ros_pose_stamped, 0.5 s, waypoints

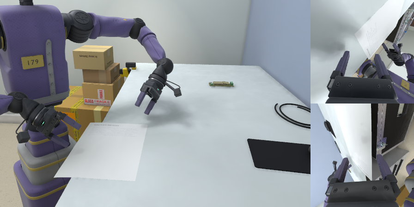R 280 -4 784, 58 58 -57, -40 -40 -82, 68. L 294 266 802, 12 -70 -70, 12 -69 71, 60. Camera 943 -249 1176, -69 61 -40, 66 75 1
right_pose: {position: {x: 0.2800, y: -0.0042, z: 0.7835}, orientation: {x: -0.818, y: 0.340, z: -0.180, w: 0.427}}
right_gripper: {position: 0.0680}
left_pose: {position: {x: 0.2938, y: 0.2655, z: 0.8020}, orientation: {x: 0.920, y: 0.081, z: 0.033, w: 0.383}}
left_gripper: {position: 0.0596}

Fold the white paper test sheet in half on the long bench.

right_pose: {position: {x: 0.3021, y: 0.0174, z: 0.7616}, orientation: {x: -0.817, y: 0.343, z: -0.181, w: 0.426}}
left_pose: {position: {x: 0.2941, y: 0.2650, z: 0.8015}, orientation: {x: 0.921, y: 0.080, z: 0.035, w: 0.381}}
left_gripper: {position: 0.0000}
